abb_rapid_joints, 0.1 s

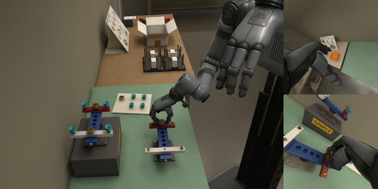R joints 1 20 -34 113 -19 -93 74, 484 -190 115, 0 1 -100, 77 -64 0, 26, tips 18 23 124, 25 66 124, 6 66 124, -14 43 56. L joints 112 79 -77 90 -93 90 -129, 573 219 588, 0 0 -100, -95 -31 0, 96, tips 17 13 122, 29 -106 123, 6 -107 125, -18 -107 121. Torso joints 815. Base. Camera 981 520 875, -40 -71 -58, -85 52 -4
T_ROB_R: MoveAbsJ [1.0,19.7,-34.3,113.3,-18.9,-93.2,74.4], vmax, fine, tool0;
T_ROB_R: g_MoveTo 26.2;
T_ROB_R: Set_thumb [18.3,23.5,123.9];
T_ROB_R: Set_index [25.3,66.4,124.4];
T_ROB_R: Set_middle [5.6,65.9,124.2];
T_ROB_R: Set_ring [-13.5,42.6,56.3];
T_ROB_L: MoveAbsJ [111.9,79.3,-76.6,89.7,-93.4,90.3,-128.7], vmax, fine, tool0;
T_ROB_L: g_MoveTo 96.0;
T_ROB_L: Set_thumb [16.9,12.6,122.0];
T_ROB_L: Set_index [29.1,-106.0,123.5];
T_ROB_L: Set_middle [5.6,-106.9,124.6];
T_ROB_L: Set_ring [-18.0,-107.0,121.0];
Set_torso [814.8];
Set_base [0.0,0.0,0.0];

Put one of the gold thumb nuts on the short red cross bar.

T_ROB_R: MoveAbsJ [-2.2,31.3,-33.4,120.2,-5.3,-77.4,56.6], vmax, fine, tool0;
T_ROB_R: g_MoveTo 32.7;
T_ROB_R: Set_thumb [17.3,22.5,123.9];
T_ROB_R: Set_index [26.1,69.6,124.4];
T_ROB_R: Set_middle [5.6,71.9,124.2];
T_ROB_R: Set_ring [-13.6,41.9,60.9];
T_ROB_L: MoveAbsJ [111.8,79.2,-76.7,89.6,-93.4,90.2,-128.8], vmax, fine, tool0;
